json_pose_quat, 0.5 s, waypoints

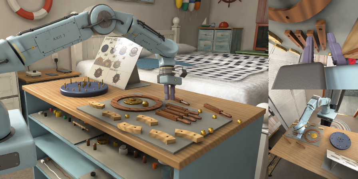R 710 -37 55, -17 -31 -94, 95 20 -24, 27. Base. Camera 94 -767 332, 51 82 -25, 85 -53 1
{"arm": {"position": [0.710, -0.037, 0.055], "rotation": [0.030, 0.609, 0.773, -0.176], "gripper": 0.027}, "base": [0.000, 0.000, 0.000]}

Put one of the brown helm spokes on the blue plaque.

{"arm": {"position": [0.710, -0.035, 0.032], "rotation": [0.029, 0.609, 0.773, -0.176]}}
